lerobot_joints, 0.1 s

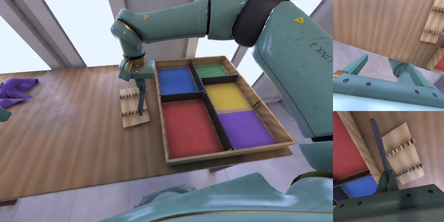R joints 118 8 -106 79 -102 94 -128, 552 -4 117, 1 0 -100, 23 97 1, 5. L joints 15 133 17 124 163 -93 64, 380 313 276, 0 0 -100, 0 -100 0, 110. Torso joints 208. Base. Head -14 55. Camera 196 -17 449, 55 -14 -82, -24 -97 0
{"right_j1.pos": 118.1, "right_j2.pos": 7.9, "right_j3.pos": -106.1, "right_j4.pos": 78.9, "right_j5.pos": -102.2, "right_j6.pos": 94.2, "right_j7.pos": -127.7, "right_grip.pos": 5, "left_j1.pos": 14.7, "left_j2.pos": 133.2, "left_j3.pos": 16.6, "left_j4.pos": 124.2, "left_j5.pos": 162.5, "left_j6.pos": -93.2, "left_j7.pos": 63.6, "left_grip.pos": 100, "t1.pos": 207.9, "forward.pos": 0.0, "left.pos": 0.0, "turn_left.pos": 0.0, "pan.pos": -14.0, "tilt.pos": 55.1}

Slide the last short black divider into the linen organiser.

{"right_j1.pos": 119.1, "right_j2.pos": 15.8, "right_j3.pos": -106.6, "right_j4.pos": 87.8, "right_j5.pos": -103.1, "right_j6.pos": 94.0, "right_j7.pos": -118.1, "right_grip.pos": 0, "left_j1.pos": 14.8, "left_j2.pos": 133.2, "left_j3.pos": 16.6, "left_j4.pos": 124.3, "left_j5.pos": 162.5, "left_j6.pos": -93.2, "left_j7.pos": 63.7, "left_grip.pos": 100, "t1.pos": 207.9, "forward.pos": 0.1, "left.pos": 0.2, "turn_left.pos": 0.0, "pan.pos": -14.0, "tilt.pos": 55.1}
